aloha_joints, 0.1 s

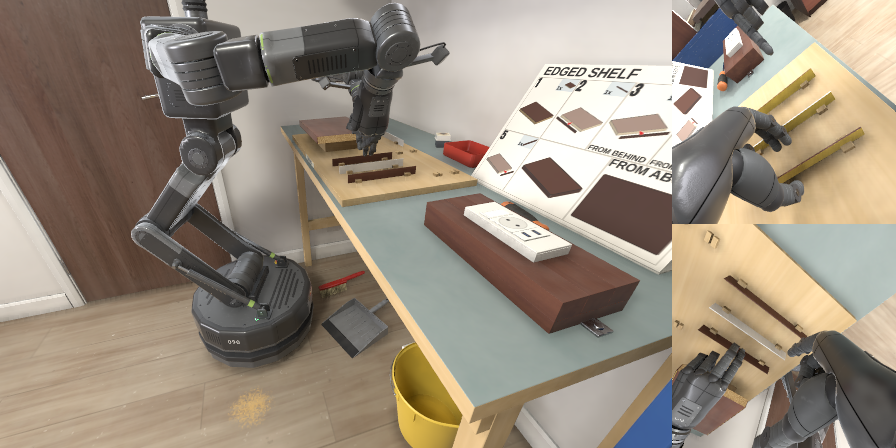R joints 83 54 -72 65 -61 103 -95, 484 -296 1019, -35 91 -24, 8 -23 -97, 72, tips 15 -12 123, 15 106 123, 6 43 75, -10 41 66, -21 39 59. L joints 81 6 -84 77 77 -54 1, 490 -144 911, 0 0 -100, -35 94 0, 46, tips 15 -18 125, 23 -78 126, 6 -79 126, -10 -40 66, -22 -39 60. Torso joints 287. Base. Camera 477 -1009 1147, -8 87 -49, 100 7 -3
[1.415, 0.113, -1.473, 1.350, 1.352, -0.949, 0.016, 0.47, 0.015, -0.018, 0.125, 0.023, -0.078, 0.126, 0.006, -0.079, 0.126, -0.010, -0.040, 0.066, -0.022, -0.039, 0.060, 1.444, 0.951, -1.250, 1.133, -1.056, 1.796, -1.656, 0.75, 0.015, -0.012, 0.123, 0.015, 0.106, 0.123, 0.006, 0.043, 0.075, -0.010, 0.041, 0.066, -0.021, 0.039, 0.059, 0.287, 0.000, 0.000, 0.000]

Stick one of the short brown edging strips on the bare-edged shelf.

[1.390, 0.114, -1.486, 1.341, 1.338, -0.924, 0.006, 0.28, 0.015, -0.027, 0.125, 0.023, -0.066, 0.126, 0.006, -0.066, 0.126, -0.010, -0.040, 0.066, -0.021, -0.039, 0.059, 1.444, 0.951, -1.251, 1.133, -1.056, 1.796, -1.656, 0.75, 0.015, -0.012, 0.123, 0.015, 0.106, 0.123, 0.006, 0.043, 0.075, -0.010, 0.041, 0.065, -0.021, 0.039, 0.059, 0.287, 0.000, 0.000, 0.000]
